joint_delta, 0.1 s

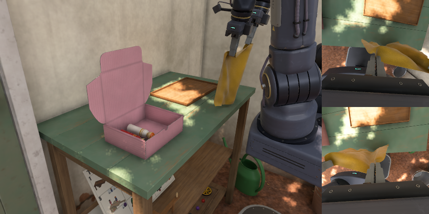R joints -66 0 -42 111 -11 67 17, 352 -122 275, 11 20 -97, 19 -97 -18, 2. L joints -48 7 -7 115 -17 60 60, 328 37 255, 17 -14 -97, 19 -97 18, 2. Torso joints 529. Base. Camera -128 836 427, 66 -63 -41, -69 -73 0

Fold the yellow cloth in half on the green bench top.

R492462515540472497535498 L486488511533496487532498
